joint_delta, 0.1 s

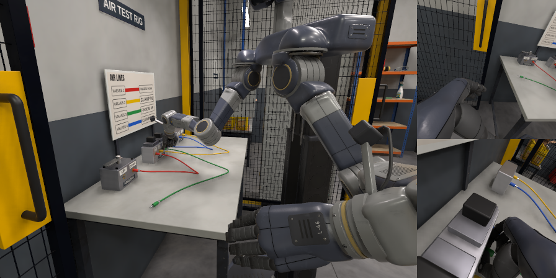R joints -20 44 78 81 120 63 -117, 470 -482 41, 30 2 -95, -31 -94 -12, 0, tips 18 36 107, 19 56 109, 7 46 62, -10 44 55, -22 42 51. L joints 106 46 -47 74 94 -116 -27, 257 471 191, -9 -71 -70, -99 13 0, 96, tips 15 12 123, 21 -106 124, 4 -106 125, -13 -107 122, -28 -104 102. Torso joints 620. Base. Camera 403 766 430, -15 -96 -26, -99 15 0

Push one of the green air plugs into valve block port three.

R498498502504502502498499t500507496i501493496m500500500r500500500l500500500 L501500500500500499500500 B500500500
